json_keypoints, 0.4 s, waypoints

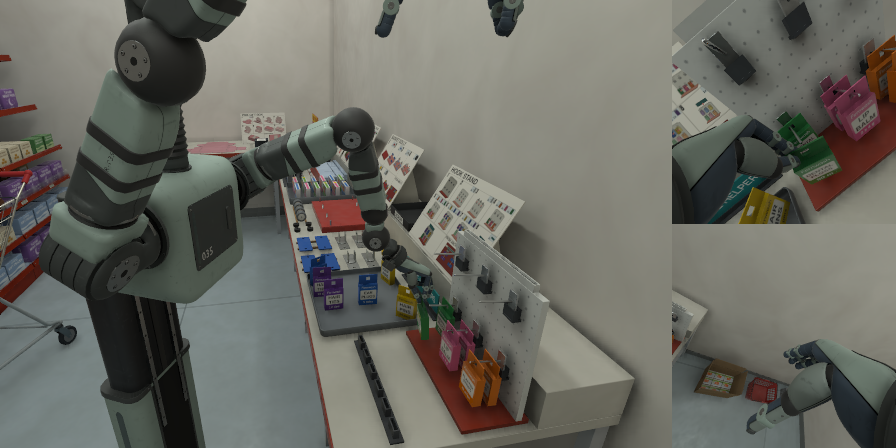R 526 -212 1554, 0 0 -100, 100 0 0, 81, tips 13 -10 103, 18 89 104, 3 89 105, -11 90 102. L 512 300 960, 19 -18 -97, -89 -44 -10, 0, tips 13 -33 105, 20 -42 105, 6 -45 105, -8 -35 49. Base. Camera 545 -596 1523, -26 89 -38, 96 28 0
{"right": {"points": [526.7, -211.5, 1674.2, 476.1, -211.5, 1554.3, 576.7, -211.6, 1554.1], "thumb": [12.5, -10.3, 103.3], "index": [17.8, 89.0, 104.3], "middle": [3.3, 89.5, 105.3], "ring": [-10.6, 89.9, 102.2]}, "left": {"points": [489.2, 321.0, 1075.7, 503.4, 295.4, 958.9, 521.3, 304.2, 960.8], "thumb": [12.6, -32.7, 104.6], "index": [19.6, -42.0, 105.4], "middle": [5.5, -45.2, 104.9], "ring": [-8.5, -35.4, 49.4]}, "base": [0.0, 0.0, 0.000]}

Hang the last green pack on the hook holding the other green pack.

{"right": {"points": [526.7, -211.6, 1674.2, 476.1, -211.5, 1554.3, 576.7, -211.5, 1554.1]}, "left": {"points": [494.5, 326.4, 1073.6, 507.7, 296.1, 957.8, 524.5, 307.0, 958.6], "thumb": [14.8, -40.3, 102.8], "index": [19.6, -40.6, 104.3], "middle": [5.1, -42.0, 103.4], "ring": [-8.5, -35.4, 49.5]}}
